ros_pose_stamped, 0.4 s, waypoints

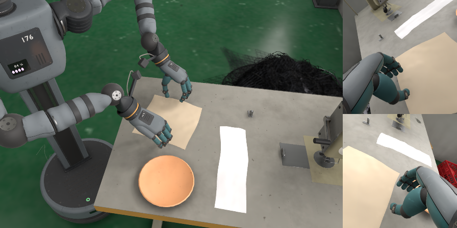R 389 242 49, -7 15 -99, 86 50 1, 43, tips 15 18 124, 21 76 125, 4 76 125, -12 77 122, -27 79 109. L 282 396 39, 12 -13 -98, -83 -56 -3, 43, tips 15 -18 124, 21 -76 125, 4 -76 125, -12 -76 122, -27 -79 109. Camera 828 -33 782, -51 38 -77, 60 80 1
right_pose: {position: {x: 0.3887, y: 0.2416, z: 0.0492}, orientation: {x: -0.496, y: -0.865, z: -0.045, w: 0.068}}
right_gripper: {position: 0.0429}
right_thumb: {thumb_x: 0.0149, thumb_y: 0.0179, thumb_z: 0.1243}
right_index: {index_x: 0.0210, index_y: 0.0759, index_z: 0.1254}
right_middle: {middle_x: 0.0041, middle_y: 0.0757, middle_z: 0.1251}
right_ring: {ring_x: -0.0124, ring_y: 0.0765, ring_z: 0.1218}
right_little: {little_x: -0.0274, little_y: 0.0786, little_z: 0.1092}
left_pose: {position: {x: 0.2821, y: 0.3957, z: 0.0391}, orientation: {x: 0.879, y: -0.469, z: 0.083, w: 0.030}}
left_gripper: {position: 0.0426}
left_thumb: {thumb_x: 0.0152, thumb_y: -0.0181, thumb_z: 0.1241}
left_index: {index_x: 0.0209, index_y: -0.0758, index_z: 0.1252}
left_middle: {middle_x: 0.0039, middle_y: -0.0758, middle_z: 0.1249}
left_ring: {ring_x: -0.0124, ring_y: -0.0764, ring_z: 0.1217}
left_little: {little_x: -0.0274, little_y: -0.0786, little_z: 0.1092}

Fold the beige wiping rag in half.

right_pose: {position: {x: 0.3823, y: 0.2520, z: 0.0362}, orientation: {x: -0.465, y: -0.880, z: -0.054, w: 0.074}}
right_gripper: {position: 0.0427}
right_thumb: {thumb_x: 0.0151, thumb_y: 0.0184, thumb_z: 0.1245}
right_index: {index_x: 0.0210, index_y: 0.0751, index_z: 0.1256}
right_middle: {middle_x: 0.0040, middle_y: 0.0763, middle_z: 0.1246}
right_ring: {ring_x: -0.0125, ring_y: 0.0763, ring_z: 0.1217}
right_little: {little_x: -0.0273, little_y: 0.0784, little_z: 0.1092}
left_pose: {position: {x: 0.2806, y: 0.3977, z: 0.0369}, orientation: {x: 0.882, y: -0.462, z: 0.088, w: 0.031}}
left_gripper: {position: 0.0430}
left_thumb: {thumb_x: 0.0154, thumb_y: -0.0180, thumb_z: 0.1241}
left_index: {index_x: 0.0209, index_y: -0.0762, index_z: 0.1254}
left_ring: {ring_x: -0.0125, ring_y: -0.0762, ring_z: 0.1216}
left_little: {little_x: -0.0273, little_y: -0.0784, little_z: 0.1092}
